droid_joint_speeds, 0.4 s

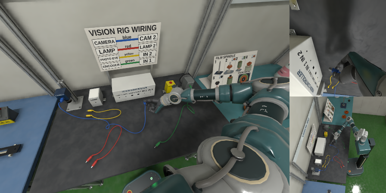R joints 64 82 -98 114 -90 22 -15, 479 -237 74, 73 65 -22, -25 -5 -97, 1, tips 17 35 125, 16 57 126, 7 45 63, -10 43 56, -22 41 51. Torso joints 764. Base. Camera 120 -42 631, 57 -30 -77, -47 -88 0

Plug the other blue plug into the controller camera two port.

[-0.44, -0.31, 0.42, -0.53, 1.43, -0.08, -1.79, 1.00, 0.000, 0.005, -0.003, 0.002, -0.005, -0.003, 0.000, 0.000, 0.000, 0.001, 0.003, -0.003, -0.001, 0.003, -0.002, 0.000, 0.000, 0.000, 0.000]
